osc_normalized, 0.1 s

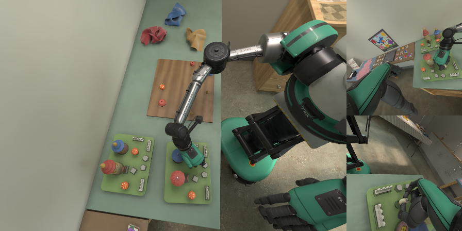R 550 -33 63, -1 -1 -100, -30 95 -1, 5, tips 18 32 106, 19 60 108, 6 45 63, -10 43 56, -22 41 51. L 439 153 361, 0 0 -100, -100 0 0, 96, tips 15 12 123, 21 -106 124, 4 -106 125, -13 -107 122, -28 -104 102. Base. Camera 655 30 797, -12 -37 -92, -92 39 -3

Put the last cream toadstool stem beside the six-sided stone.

[0.002, 0.006, -0.023, 0.000, 0.000, 0.000, 1.00, 0.000, 0.000, 0.000, 0.000, 0.000, 0.000, 0.000, 0.000, 0.000, 0.000, 0.000, 0.000, 0.000, 0.000, 0.000, 0.000, 0.000, 0.000, 0.000, 0.000, 0.000, -1.00, 0.000, 0.000, 0.000, 0.000, 0.000, 0.000, 0.000, 0.000, 0.000, 0.000, 0.000, 0.000, 0.000, 0.000, 0.000, 0.000, 0.000, 0.000]
